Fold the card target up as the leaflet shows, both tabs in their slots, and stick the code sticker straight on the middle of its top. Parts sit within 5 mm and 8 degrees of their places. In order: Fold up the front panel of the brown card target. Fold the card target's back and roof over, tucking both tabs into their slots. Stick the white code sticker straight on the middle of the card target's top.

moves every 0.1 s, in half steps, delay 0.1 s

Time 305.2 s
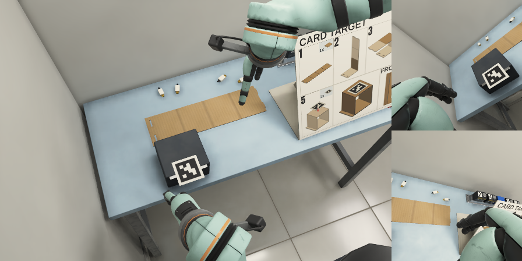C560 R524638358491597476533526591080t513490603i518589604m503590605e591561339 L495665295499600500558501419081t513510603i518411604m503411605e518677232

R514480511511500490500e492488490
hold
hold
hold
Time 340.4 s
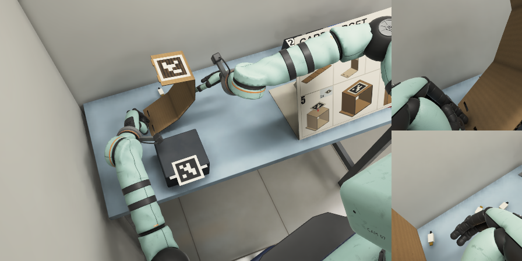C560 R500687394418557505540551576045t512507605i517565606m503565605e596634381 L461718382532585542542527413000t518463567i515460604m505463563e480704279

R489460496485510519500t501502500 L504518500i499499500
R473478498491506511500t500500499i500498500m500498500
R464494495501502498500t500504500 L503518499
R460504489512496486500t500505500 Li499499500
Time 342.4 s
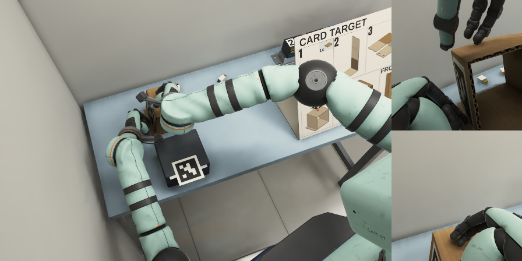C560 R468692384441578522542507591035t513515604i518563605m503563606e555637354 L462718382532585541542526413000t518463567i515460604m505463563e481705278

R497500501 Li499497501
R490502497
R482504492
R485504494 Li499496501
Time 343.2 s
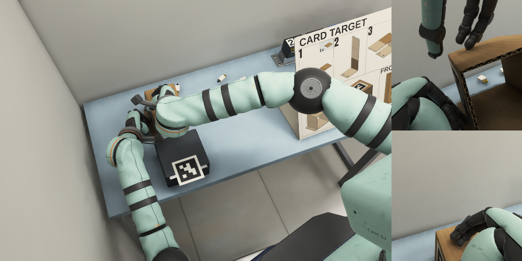C560 R465693383441578522542506591036t513515604i518563605m504564605e552639351 L462718382532585541542526413000t518463567i514460604m505463563e481704278

R501508503
R501508503m499500501
Rm498500502
Li498494501
Rm498501502 L499520502
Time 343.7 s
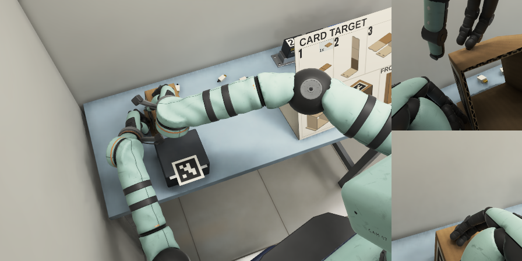C560 R465693383441578522542506591035t513515604i518563605m504562605e552640351 L462718382532585542542527413000t518463567i514460604m505463563e481704278

hold
Rm498502502
L499500502500500500500
L499500502498500499500
L502502501
Rm497505502 L505502499497500501500
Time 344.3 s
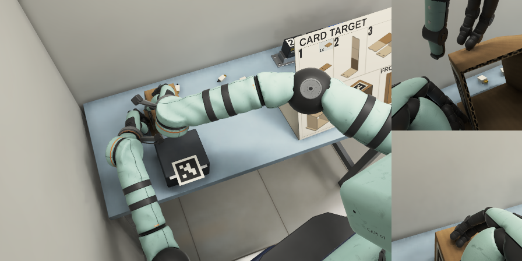C560 R465693384442578522542506591034t513515604i518563605m504560604e552639351 L462718382532585541542526413000t518463567i514459605m505463563e481704279

L507502500
Rm497506502 L508502502
L507502504i499496500
Rm498505503 L507502504i499497500
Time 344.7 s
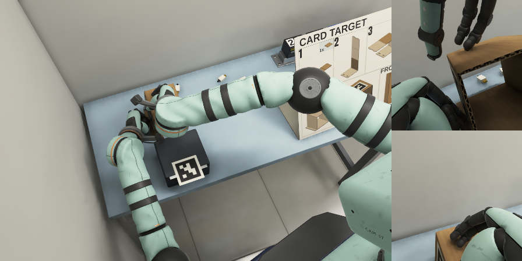C560 R465693383442578522542506591035t513515604i518563605m503562605e552639351 L462718382532586541542526413000t518463567i514458605m505463563e481704279

Rm498505503 L507502504
hold
L507502504
Rm498506502 Li499496500
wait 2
L510502503
R504508500m498506503
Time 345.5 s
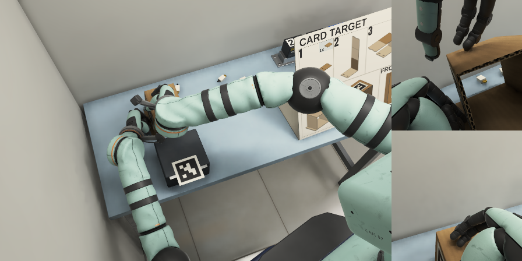C560 R465693383442578522542505591035t513515604i518563605m503563605e552639352 L463718382532586541542526413000t518463567i514458605m505463563e481705279

R506506501
R505506503 L505500503
Rm499505502 Li499496500
R502510501
Li499495501
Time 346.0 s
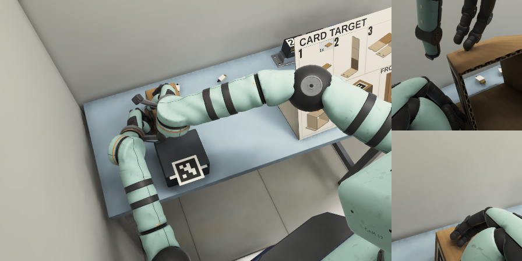C560 R466693384442578522542506590035t513515604i518563605m503563605e553638352 L463718382532586541542525413000t518463567i514458605m505463563e481705279

R503512502
hold
R502512501
hold
Rm498507502
hold
L507502504
hold
L508502502
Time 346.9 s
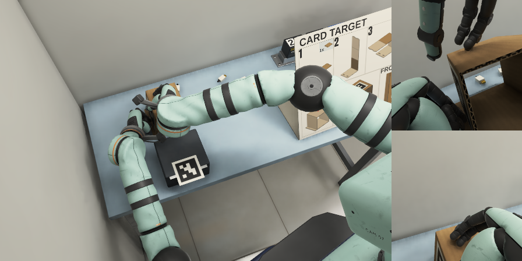C560 R466693384442578523542505590036t513515604i518563605m504564605e553639352 L463718382532586541542526413000t518463567i514457605m505463563e481705279

L508502502
hold
Rm497506502
L507502504i499497500
hold
Rm497506503 Li499497500
R500512500 L505500503i499497500
R498512499m498505503 L502498504i499497500
R495512497 L501496503
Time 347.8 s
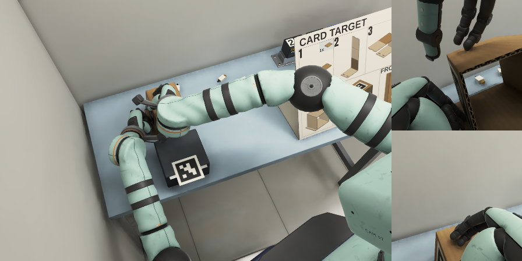C560 R466693384442578523542505590036t513515604i518563605m503564605e553639352 L463718382532586541542525413000t518463567i514457605m505463563e481705279

R493512496 L500494500i499497500
R497510498 Li499497500
R498508499 L502496501
R501506498
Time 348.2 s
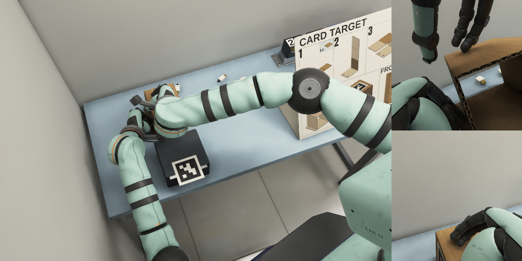C560 R465693383442578523542505591035t513515604i518563605m504563605e552639351 L463718382532586540542525413000t518463567i514458605m505463563e481704279

R503504499m497506503
hold
hold
hold
